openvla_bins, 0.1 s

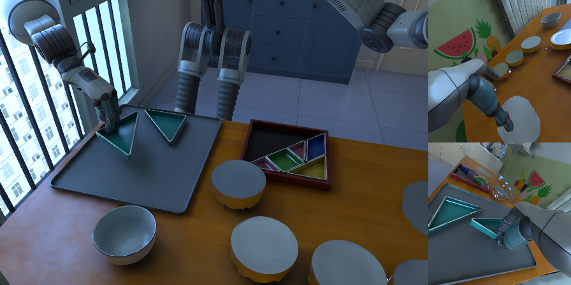R -294 -54 907, 12 85 52, 77 25 -59, 0, tips 21 50 152, 29 67 154, 6 67 154. L 516 -14 631, -2 79 61, 53 -51 67, 119, tips 21 13 152, 30 -130 154, 6 -130 154. Camera 596, 2 -79 -62

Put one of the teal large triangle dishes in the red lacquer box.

134 126 127 129 125 127 0 128 128 128 128 128 128 128 128 128 128 128 128 128 128 128 255 128 128 128 128 128 128 128 128 128
